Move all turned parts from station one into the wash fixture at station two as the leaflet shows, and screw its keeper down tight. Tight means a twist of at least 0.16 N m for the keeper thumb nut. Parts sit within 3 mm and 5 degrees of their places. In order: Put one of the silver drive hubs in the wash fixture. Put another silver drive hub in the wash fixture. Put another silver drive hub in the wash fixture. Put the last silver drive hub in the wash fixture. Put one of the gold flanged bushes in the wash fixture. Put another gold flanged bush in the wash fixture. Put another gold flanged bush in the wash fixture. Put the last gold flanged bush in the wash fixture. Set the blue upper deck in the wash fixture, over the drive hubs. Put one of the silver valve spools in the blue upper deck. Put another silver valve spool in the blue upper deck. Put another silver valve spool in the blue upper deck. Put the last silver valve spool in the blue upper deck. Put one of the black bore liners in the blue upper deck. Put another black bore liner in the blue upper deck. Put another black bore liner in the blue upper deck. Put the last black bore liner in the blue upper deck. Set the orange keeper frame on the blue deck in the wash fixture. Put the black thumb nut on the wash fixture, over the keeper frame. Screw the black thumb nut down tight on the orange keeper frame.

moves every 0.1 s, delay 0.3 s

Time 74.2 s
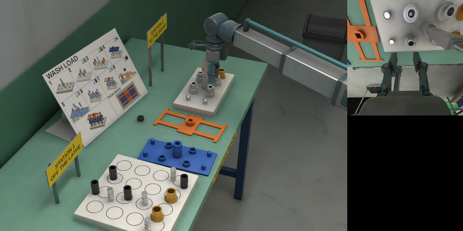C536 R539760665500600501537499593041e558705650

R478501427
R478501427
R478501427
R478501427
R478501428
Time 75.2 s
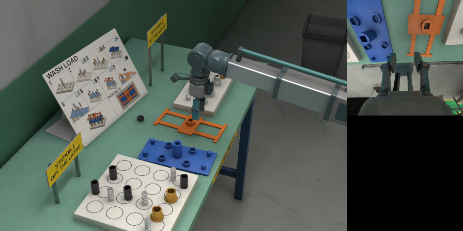C536 R523761608500600501537499593044e546706599

R478501427
R478501427
R478501427
R478501428
R478501428
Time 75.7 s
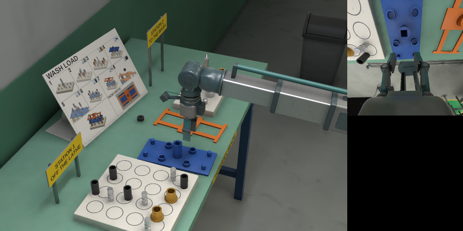C536 R514761579500600501537499593044e539706574

R478501428
R478501427
R479502430499499500500
R481504436
R485507449
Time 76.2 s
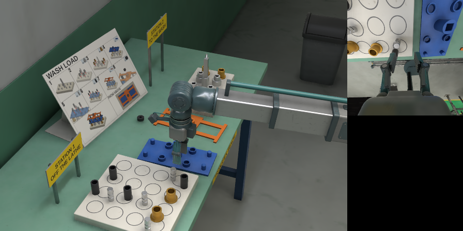C536 R506761550500600501537499593044e531706549

R490511466
R494511481
hold
R499504497
hold
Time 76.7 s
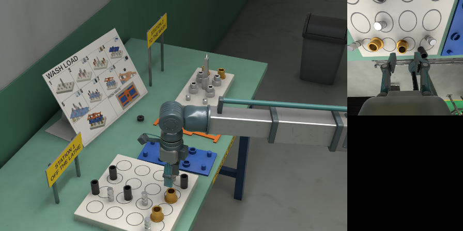C536 R500764529500600501536499593044e525708529

hold
hold
R500509500
R500518500
R500528500
R500532500
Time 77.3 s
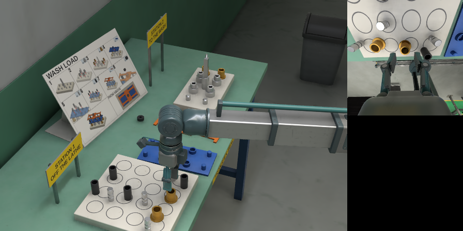C536 R499765528500600500536500593044e524710527

R500529500
R501523500
R500513500
hold
hold
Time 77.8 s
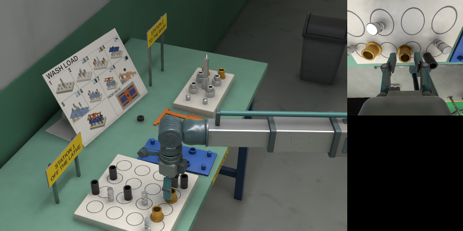C536 R499776528500600500536500593044e524718527

R500501500500500500460
R500500500500500500460
R500500500500500500460
hold
R500500500500500500463
